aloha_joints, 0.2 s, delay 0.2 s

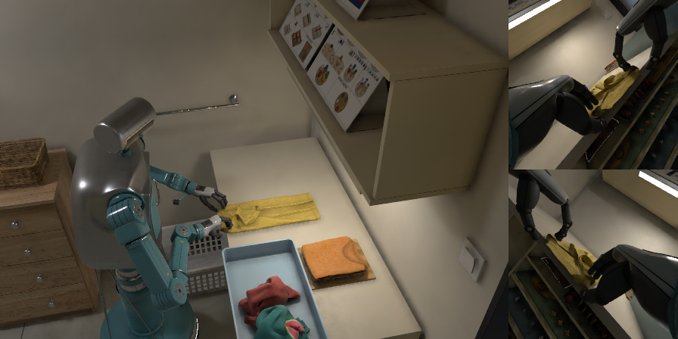R joints 31 35 -78 126 -37 -60 73, 407 -17 18, 51 24 -82, 75 34 57, 33, tips 15 23 124, 21 71 125, 4 71 125. L joints -8 39 -30 131 -19 -30 43, 406 129 17, 52 -24 -82, -74 35 -57, 33, tips 15 -23 124, 21 -71 125, 4 -71 125. Torso joints 265. Base. Camera 317 -1426 1378, 13 79 -60, 98 -18 -3
[-0.138, 0.674, -0.524, 2.294, -0.326, -0.522, 0.746, 0.35, 0.015, -0.023, 0.124, 0.021, -0.071, 0.125, 0.004, -0.071, 0.125, 0.535, 0.603, -1.357, 2.191, -0.654, -1.050, 1.276, 0.35, 0.015, 0.023, 0.124, 0.021, 0.071, 0.125, 0.004, 0.071, 0.125, 0.265, 0.000, 0.000, 0.000]

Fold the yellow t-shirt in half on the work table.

[-0.129, 0.659, -0.526, 2.255, -0.331, -0.495, 0.746, 0.35, 0.015, -0.023, 0.124, 0.021, -0.071, 0.125, 0.004, -0.070, 0.125, 0.529, 0.599, -1.353, 2.154, -0.669, -1.021, 1.297, 0.35, 0.015, 0.022, 0.124, 0.021, 0.071, 0.125, 0.004, 0.070, 0.125, 0.265, 0.000, 0.000, 0.000]
